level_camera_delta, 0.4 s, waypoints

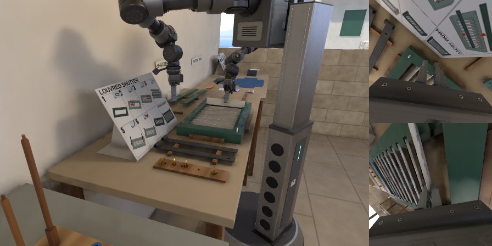R 253 383 1332, -21 82 -53, 28 57 77, 7. L -53 287 1068, 0 100 0, -14 0 99, 15. Base. Camera 446, 0 37 93, 100 0 0

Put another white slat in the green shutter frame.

R500502498500499499493 L500500500 B500500500
